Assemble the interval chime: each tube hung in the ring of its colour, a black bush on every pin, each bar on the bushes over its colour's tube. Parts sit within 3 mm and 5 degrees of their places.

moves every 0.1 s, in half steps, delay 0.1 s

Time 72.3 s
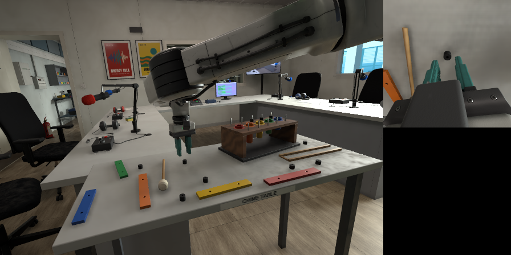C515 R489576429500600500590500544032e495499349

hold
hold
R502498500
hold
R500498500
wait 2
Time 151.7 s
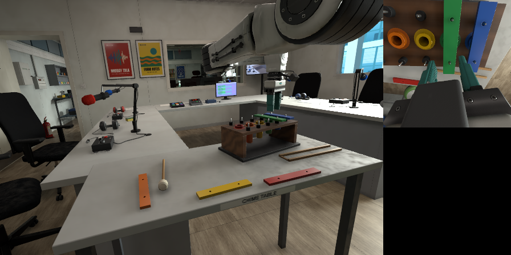C515 R590541458500600501576500565045e521485413

R432508417498468498500e414514455
R432510417498468498500e415516448
R430514417498468500500e416518442
R430516417498468500500e424520439
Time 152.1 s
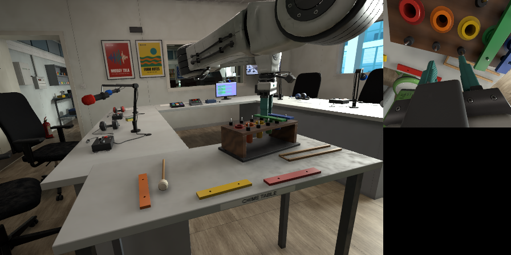C515 R575542441500600501558499581045e502488403

R432516419498468500500e427520434
R432518419498468500500e428518428
R432520417498468500500
R432522419498468500500
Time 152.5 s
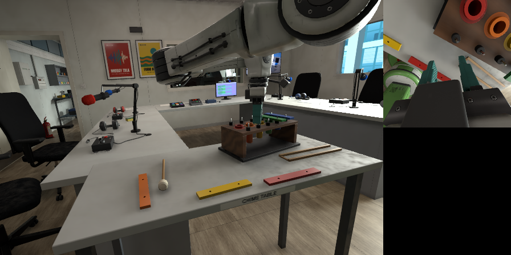C515 R559546421500600501534499594045e482493384

R433522421500468500500
R432526419500468500500e442522397
R433530421498468500500e448516392
R435532422498468500500e454518384
